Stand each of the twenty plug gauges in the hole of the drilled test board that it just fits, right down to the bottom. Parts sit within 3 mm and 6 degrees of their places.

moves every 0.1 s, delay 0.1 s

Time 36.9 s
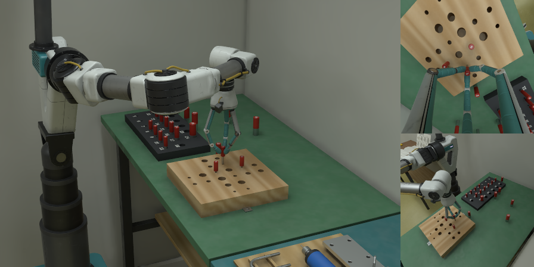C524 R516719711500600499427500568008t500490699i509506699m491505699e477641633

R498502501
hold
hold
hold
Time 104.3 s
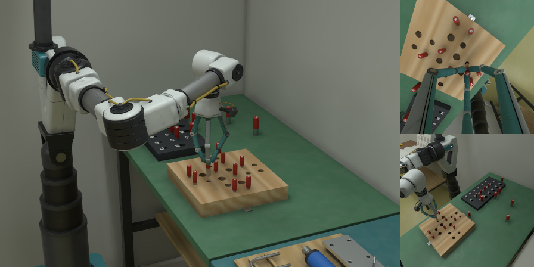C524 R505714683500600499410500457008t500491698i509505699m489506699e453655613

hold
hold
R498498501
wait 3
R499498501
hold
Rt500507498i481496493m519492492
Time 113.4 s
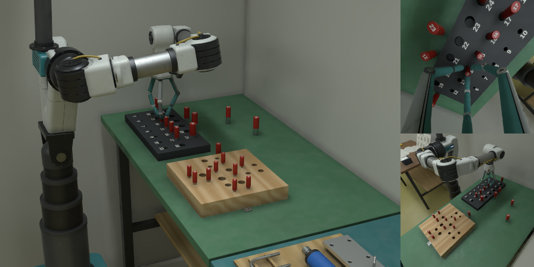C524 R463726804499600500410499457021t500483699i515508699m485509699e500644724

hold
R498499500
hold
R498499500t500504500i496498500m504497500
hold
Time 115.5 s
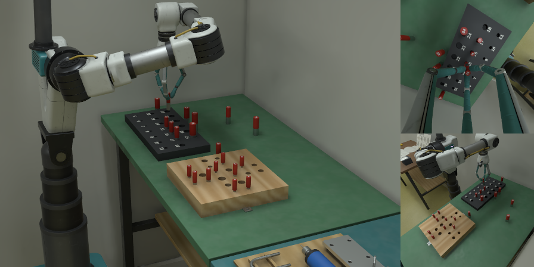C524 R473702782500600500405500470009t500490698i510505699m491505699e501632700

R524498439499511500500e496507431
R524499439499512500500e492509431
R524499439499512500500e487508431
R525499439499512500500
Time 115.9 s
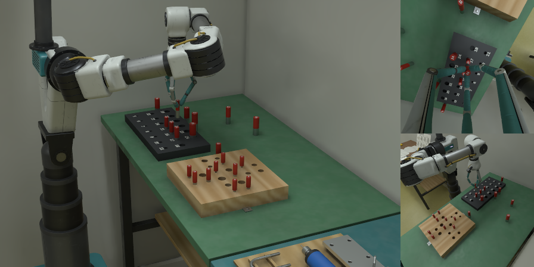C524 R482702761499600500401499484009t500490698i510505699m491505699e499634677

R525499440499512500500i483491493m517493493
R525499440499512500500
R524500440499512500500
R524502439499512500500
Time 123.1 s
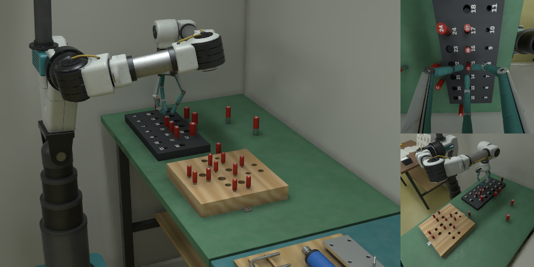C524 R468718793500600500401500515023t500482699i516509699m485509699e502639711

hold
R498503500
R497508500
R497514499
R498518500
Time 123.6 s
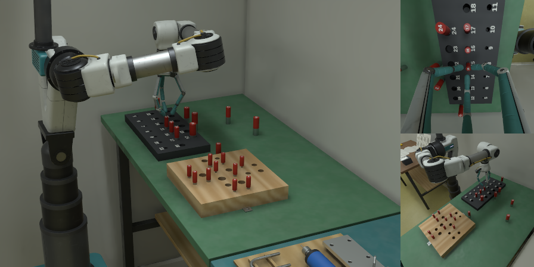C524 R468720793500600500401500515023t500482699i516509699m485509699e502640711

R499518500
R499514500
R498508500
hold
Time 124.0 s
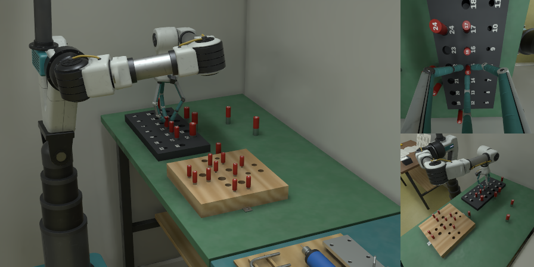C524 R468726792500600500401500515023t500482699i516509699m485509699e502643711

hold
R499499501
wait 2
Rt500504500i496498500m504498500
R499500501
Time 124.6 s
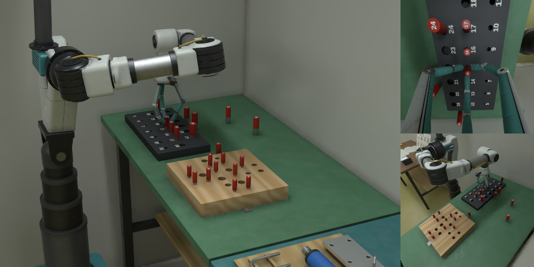C524 R468726792500600500401500515023t500482699i516509699m485509699e502643711

Rt500504500m504498500
Rt500504500i496498500m504498500
Rt500504500m504498500
R498499500t500502499i497498499m504498498
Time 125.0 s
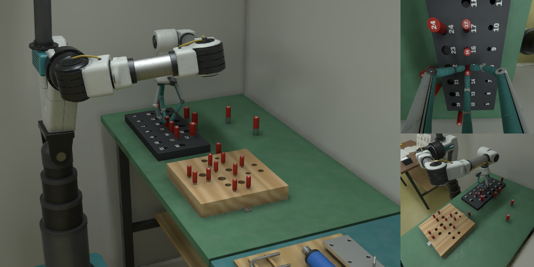C524 R468726793500600500401500515013t500488699i512506699m489506700e502643711

R498494500t500506497i490495496m511494495
R499486500t500511495i483491492m517490492
R499472500t500512495i482491492
R500461499t500511496m517491493
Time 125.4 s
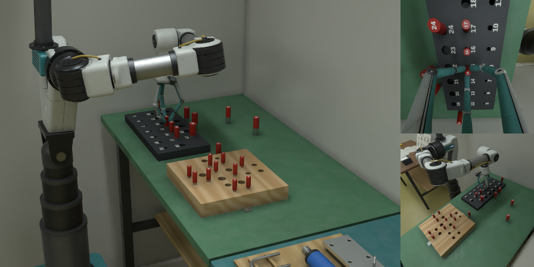C524 R468724792500600500401500515010t500490698i511505699m490505699e502641711

R503453493
R508451485
R515456472499500501500
R522463461e498486451
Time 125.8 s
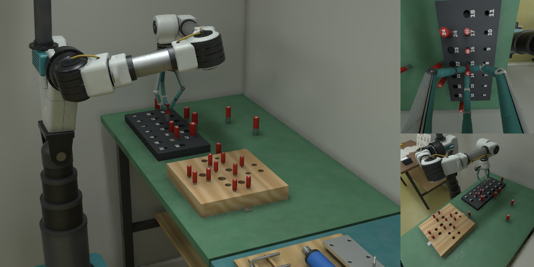C524 R471708788500600501401500515009t500490698i510505699m490505699e501634705

R528475452
R531485447
R532492445
R533496444
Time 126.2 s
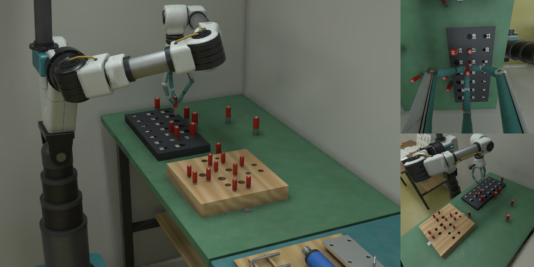C524 R481701771499600500401499515009t500490698i510505699m490505699e501633685

R533499444
R533500444
R532502444e481511441
R533503444499500501500
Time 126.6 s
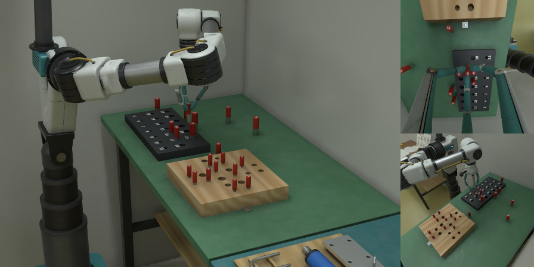C524 R493701753499600500401499515009t500490698i510505699m490505699e496638664

R533506444t500510497i483492493m518492493
R532509445
R531513447
R529516450
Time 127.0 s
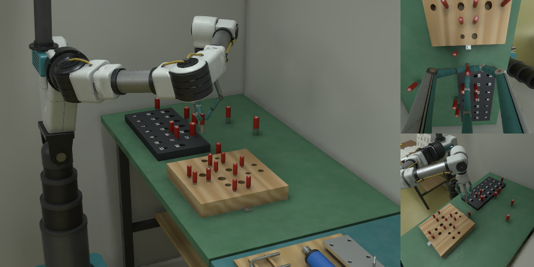C524 R504705734498600500401498515010t500490698i510506699m490506699e489642648

R523520459
R517522470
R509520484
R503516494
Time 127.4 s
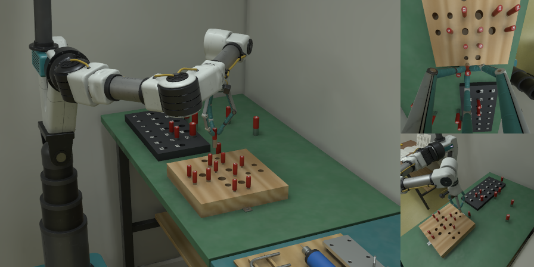C524 R511711723498600500401498515010t500490698i510505699m490506699e484647639

R500509499
Re498498497
hold
hold
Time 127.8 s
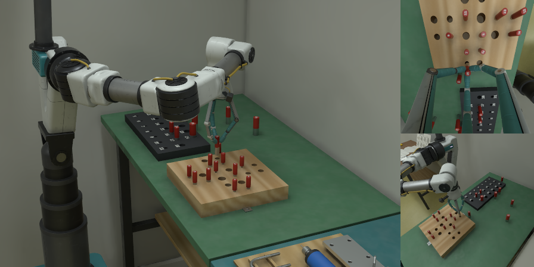C524 R512715722498600500401498515010t500490698i510506699m490506699e483647639

hold
hold
R498501500i482493493
R499504500
R499506500
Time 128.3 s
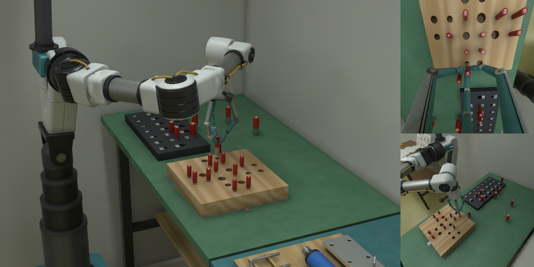C524 R512715722498600500401498515009t500490698i510506699m490506699e483647639

R499506500
R499505500
R498505500
R499504501
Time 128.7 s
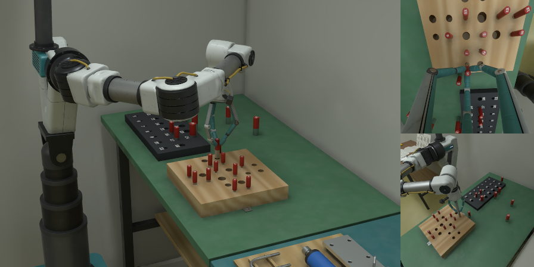C524 R512717722498600499401498515009t500490698i510506699m490506699e483648639

R499504501
R499502501
hold
Rt500509497m519492492
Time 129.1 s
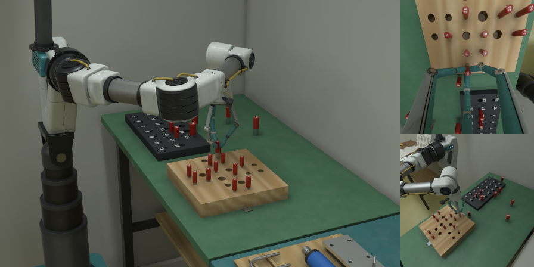C524 R512719722498600500401498515009t500490698i510506699m490506699e483648639

hold
hold
R498502501
R498506501
R498509500
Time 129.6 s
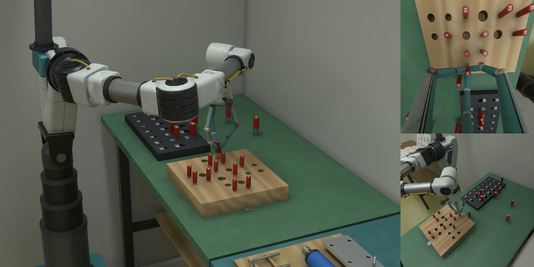C524 R512720722498600500401498515010t500490698i510506699m490506699e483648639

R499509500
R499507500
R499505501
R499503501
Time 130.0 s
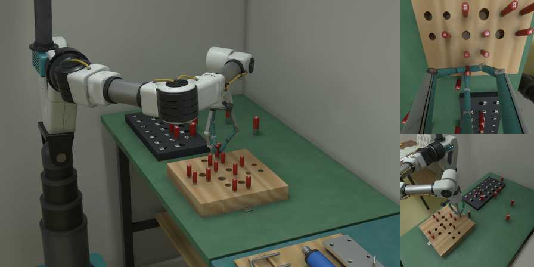C524 R512723722498600500401498515010t500490698i510506699m490506699e483649639

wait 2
Rt500507498i486494495m514495495
R499499500t500502499i495498498m505498498
Rt500499500i501500500m499500500
Rt500499500i501501500m499501500
Rt500498500i501501500m499501500
R498498501t500498500i502501500m499501500
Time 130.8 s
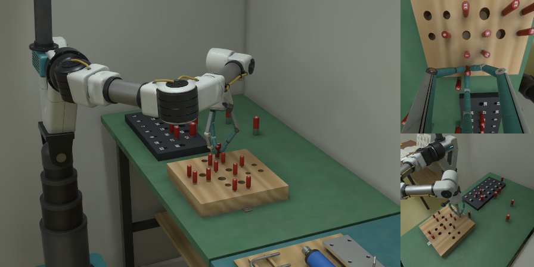C524 R512723722498600500401498515015t500487698i512507699m487507699e483650639

R498492501t500497500i502501500m498501500
R498485501
R498477502t500498500i501501500m498501500
R496472504t500497501i501501500
R490472513i502501500m499501500
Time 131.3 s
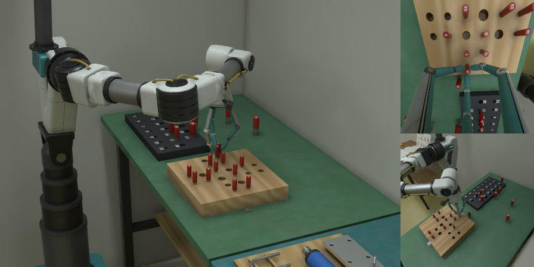C524 R512717722498600500401498515020t500484698i514508699m485508699e483648639

R483475525t500498501m499501500
R474482539
R468489549t500499500e522489534
R464495555e524489541
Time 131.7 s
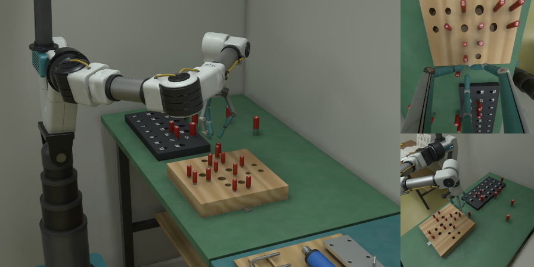C524 R505711732498600499401499515023t500482699i516509699m484509699e489645647

R462498558e523490543
R461499558e523490548
R461499558501500499500
R462500557
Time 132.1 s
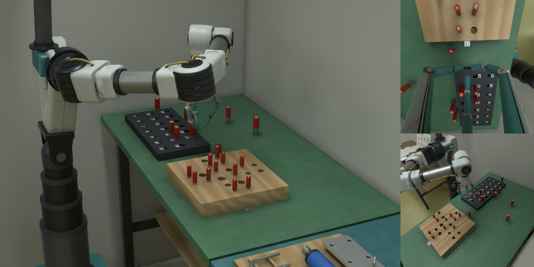C524 R493711751499600499401499515024t500482699i516509699m484509699e497641664

R462501557
R462505556
R464508555
R468512548
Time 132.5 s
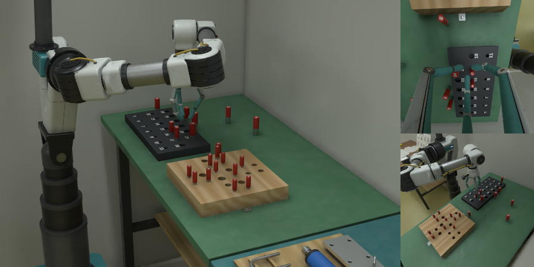C524 R482712768500600500401500515024t500482699i516509699m484509699e502639685

R473514539
R482515526
R490513514
R495509505
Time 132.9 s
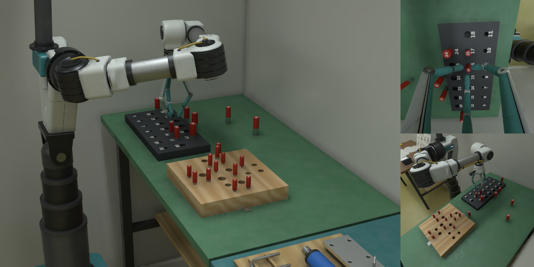C524 R474717780499600500401500515024t500482699i516509699m484509699e503641697

hold
R498501500500500499500
hold
hold
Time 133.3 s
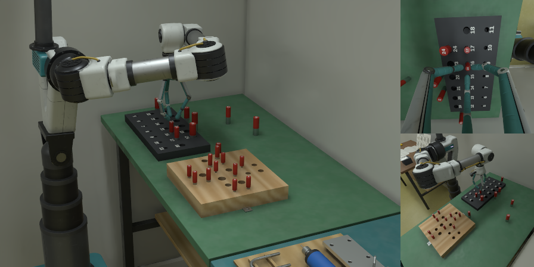C524 R473718781500600500401500516024t500482699i516509699m484509699e503641697

hold
R499502501
R499507500
R498514500e501507498
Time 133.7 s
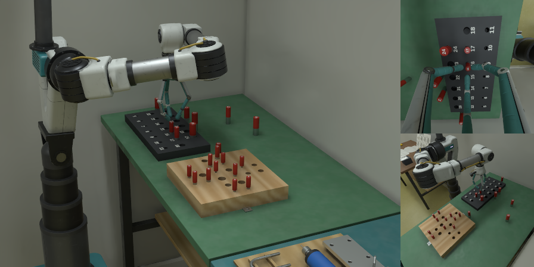C524 R473719781500600500401500516024t500482699i516509699m484509699e503641698

R498519500e501508499
R498518500
R498514501
hold
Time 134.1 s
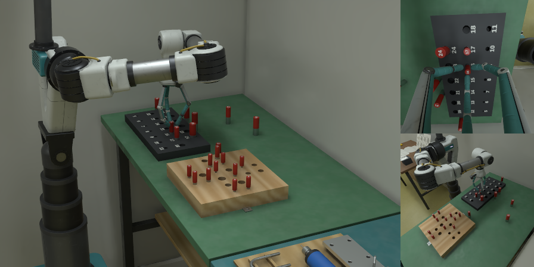C524 R473725780500600500401500515024t500482699i516509699m484509699e503644698

R499503501
hold
hold
hold
Rt500502500i499499500m502499500
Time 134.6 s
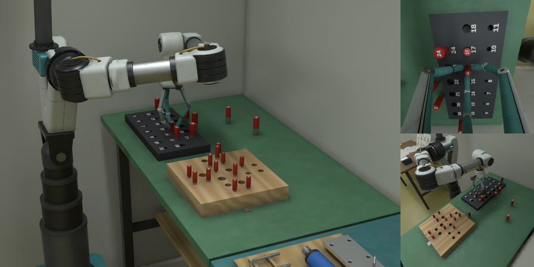C524 R473726781500600500401500516024t500482699i516509699m484509699e503644698

R499500500t500504500i497498500m504498500
hold
Rt500504500i497498500m504498500
Rt500504500i497498500m504498500
R498498501i496498500
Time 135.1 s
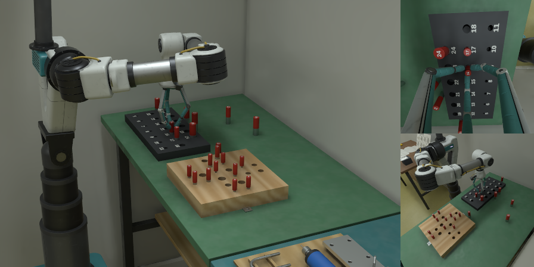C524 R473726780500600500401500516014t500488699i513507699m488507700e503644698

R498493501t500502499i496499499m504498498
R499485501t500507497i489495496m511494495
R499471500t500512495i483491492m518490492
R500459498t500513495i482490492m518490492
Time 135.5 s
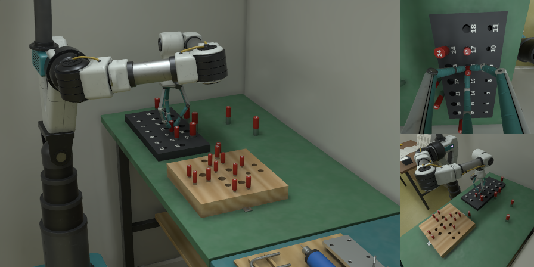C524 R473723780500600500401500516011t500490698i512506699m490506699e503643698

R504451493500499500500
R510450485500497500500t500511496
R518453473500495500500
R525459463500493501500
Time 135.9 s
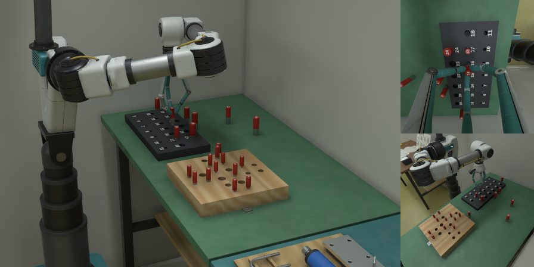C524 R476707776500600500401500513010t500490698i512506699m490505699e502636691

R531467454499491500500e490493445
R534476449499490500500
R536485447499489500500
R537492446499489500500m518492493
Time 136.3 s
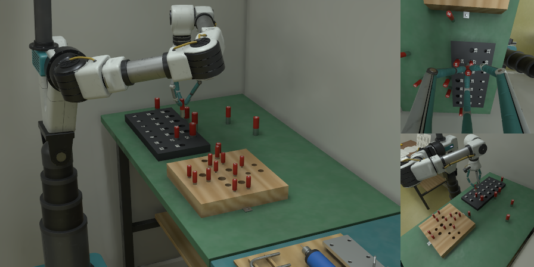C524 R488698760500600500400500502010t500490698i512506699m490505699e498635673

R538497445499489500500
R538498445499489500500
R538499445499488500500
R538498445499488500500e477510454
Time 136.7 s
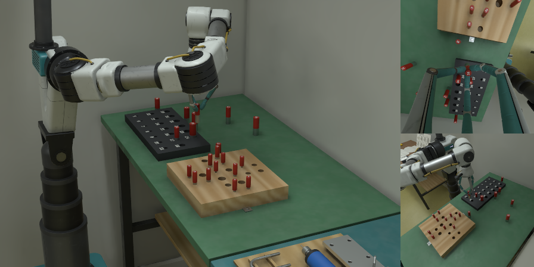C524 R501697742499600500401499489010t500490698i512506699m490505699e493640655

R538499445499488500500e477510458
R538498445499488500500e477508462
R538498445499488500500
R538499445499488500500
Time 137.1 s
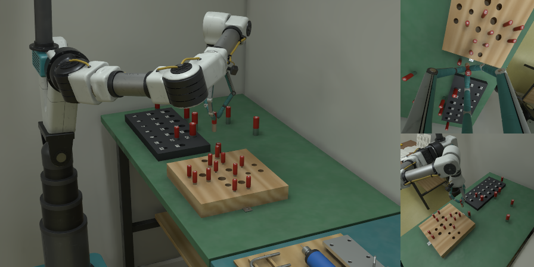C524 R515697723498600499403498475010t500490698i512506699m490505699e486642643

R538502445499489499500
R537506446500490499500
R534515450500491499500
R530525455499492500500i481490492m519493493
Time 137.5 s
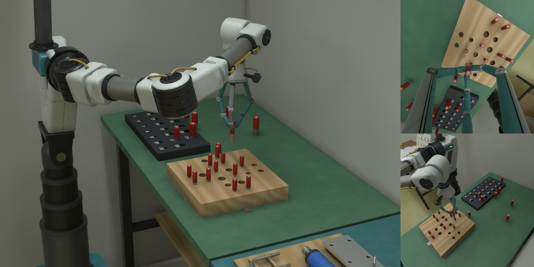C524 R528699705498600499407498464010t500490698i512506699m490505699e480646635

R523534466499494500500
R515536478499496499500
R507531489
R501521496500498499500
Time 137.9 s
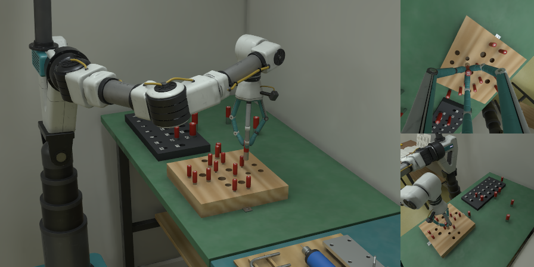C524 R535711696498600498409498458010t500490698i512506699m490506699e477650631

R499511500
hold
hold
hold
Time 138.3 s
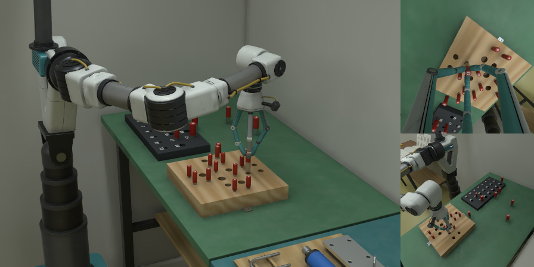C524 R535714696499600499410498457010t500490698i512506699m490506699e477651631

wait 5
R499500502498501500500
R500503503
R500505503497500500500
R500506502t500510497
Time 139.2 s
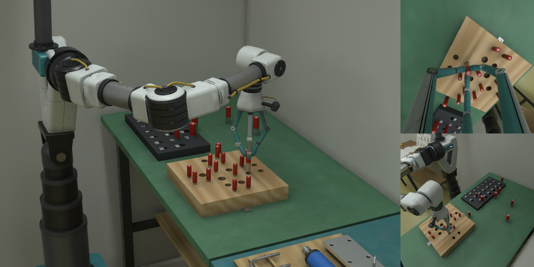C524 R535715696499600497409497458010t500490698i512506699m490506699e478651632

R499505501
R498504501500500500500
R498504501i480491492
R498503500e500498500
